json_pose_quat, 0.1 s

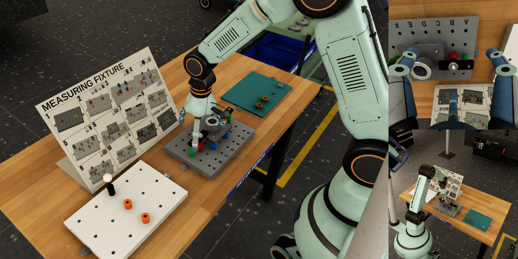R 431 45 950, 0 0 -100, 52 85 0, 138, tips 0 -78 147, 66 38 148, -66 38 148. Base. Camera 4 610 1619, 45 -57 -69, -78 -63 1
{"arm": {"position": [0.431, 0.045, 0.950], "rotation": [0.001, -0.272, -0.962, 0.002], "gripper": 0.138, "thumb": [0.000, -0.078, 0.147], "index": [0.066, 0.038, 0.148], "middle": [-0.066, 0.038, 0.148]}, "base": [0.000, 0.000, 0.000]}

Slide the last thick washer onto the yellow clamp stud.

{"arm": {"gripper": 0.142, "thumb": [0.000, -0.082, 0.147], "index": [0.071, 0.041, 0.147], "middle": [-0.071, 0.041, 0.147]}}
